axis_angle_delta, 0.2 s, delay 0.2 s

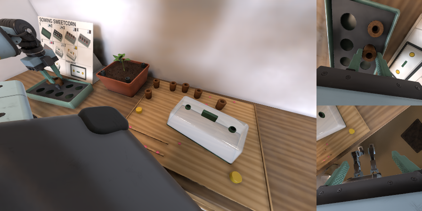R 339 -137 271, 0 0 -100, 0 -100 0, 110. L 166 767 73, 0 0 -100, 86 51 0, 35. Base. Head 46 48. Camera 195 57 407, 47 48 -74, 72 -70 0

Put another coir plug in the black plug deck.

right position: 0.0 0.0 0.0
left position: 0.0 0.0 -1.0; gripper: 3.0
base: 0.0 0.0 0.0
